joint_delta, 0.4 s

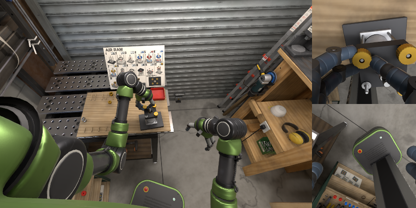R joints -11 -6 134 29 -98 143, 402 -101 188, 0 0 -100, -49 -87 0, 109, tips 0 -64 146, 12 62 147, -12 63 147. L joints 8 10 110 42 -108 115, 512 211 156, -1 0 -100, 25 -97 0, 12, tips 0 15 144, 12 -18 147, -12 -11 145. Torso joints 816. Base. Camera 100 21 860, 53 16 -83, 29 -96 0

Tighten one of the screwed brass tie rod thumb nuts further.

R500500500500500500501t500500500i500500500m500500500 L500501497501499498506t500503500i500497500m500497500 B500500500
